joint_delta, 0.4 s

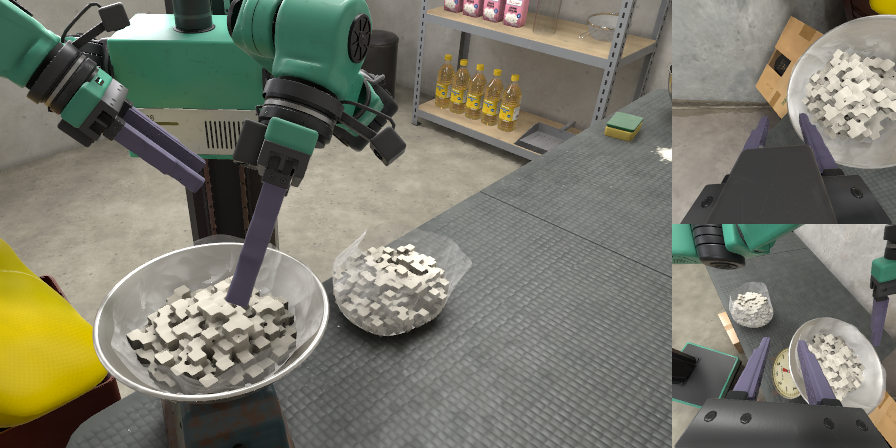R joints 121 16 -114 55 -16 74 -74, 495 92 322, -8 72 -69, 98 20 10, 40. L joints 94 21 -45 56 63 -89 -62, 687 177 317, 58 -29 -76, -81 -13 -57, 44. Torso joints 603. Camera 1081 264 644, -83 -2 -55, -3 100 1

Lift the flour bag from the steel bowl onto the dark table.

R443458495428556488597500 L498472488471490525502500
